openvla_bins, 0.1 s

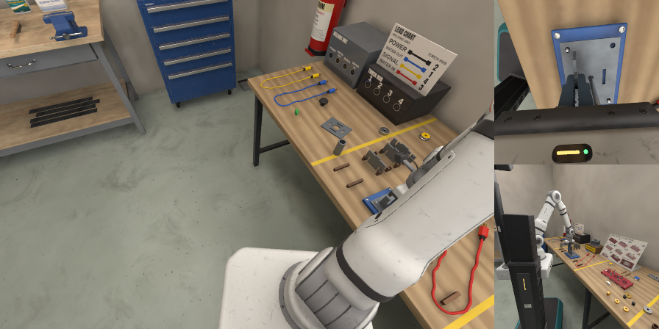R 468 130 700, 0 59 81, 92 -32 23, 5. Base. Head 4 54. Camera 712, 0 -59 -81

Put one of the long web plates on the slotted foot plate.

128 128 128 128 128 128 0 128 128 128 128 128
